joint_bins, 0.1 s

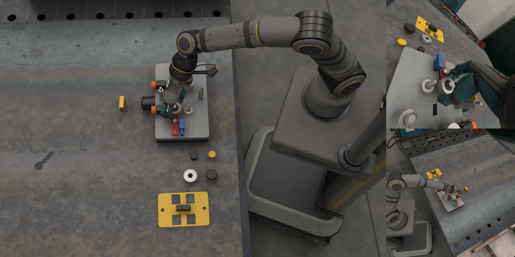R joints -40 27 -30 100 60 55 -98, 471 218 72, 0 0 -100, 23 97 0, 47, tips 13 9 104, 20 69 105, 6 69 105. Torso joints 505. Base. Camera 216 764 1215, 14 -40 -91, -93 -36 1

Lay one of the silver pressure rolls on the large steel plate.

128 128 128 128 128 128 128 114 128 128 128 128 128 128 128 128 128 128 128 128 128
